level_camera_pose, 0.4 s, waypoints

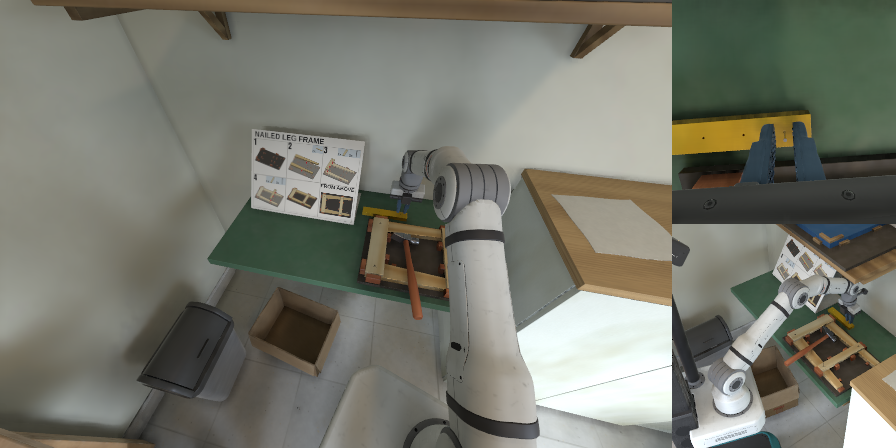R 251 646 677, 2 99 10, 98 0 -22, 15. Base. Head 29 47. Camera 1508, 0 73 68, 100 0 0
R563661419502599510598500478015 B500500500 E500500

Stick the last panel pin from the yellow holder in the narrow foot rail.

R563662419502599510598500479003 E501500
